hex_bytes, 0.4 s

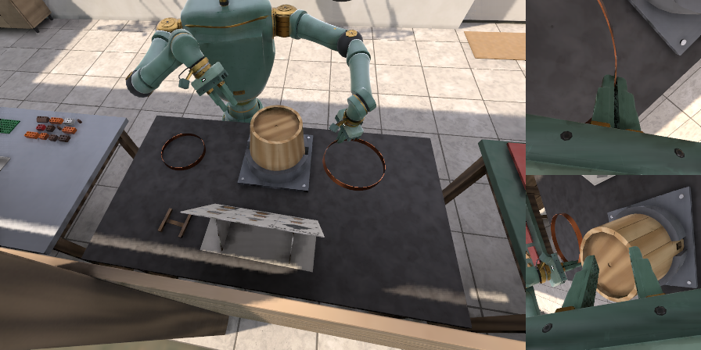R -149 577 633, 52 77 -36, -79 59 13, 36. L 255 789 642, -11 99 11, -31 -14 94, 2. Base. Camera 943, -5 85 53, 100 6 0

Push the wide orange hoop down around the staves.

6AA8689037D7946282ACB8B991C5AA7E67E3A24FFF800800800
